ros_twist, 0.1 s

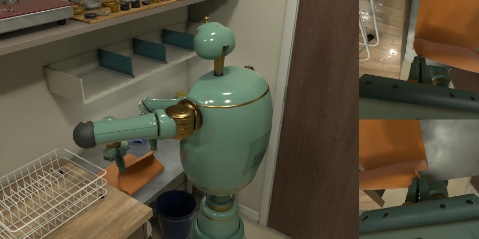R 348 45 986, -20 7 -98, 0 -100 -7, 4. L 346 257 988, -20 -7 -98, 0 -100 8, 2. Base. Camera -634 1103 1919, 54 -69 -48, -79 -61 -1

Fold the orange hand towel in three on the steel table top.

right_twist: {linear: {x: -0.033, y: -0.005, z: 0.032}, angular: {x: 0.00, y: 0.00, z: 0.00}}
right_gripper: {position: 0.005}
left_twist: {linear: {x: -0.031, y: 0.000, z: 0.031}, angular: {x: 0.00, y: 0.00, z: 0.00}}
left_gripper: {position: 0.000}
cmd_vel: {linear: {x: 0.000, y: 0.000}, angular: {z: 0.00}}
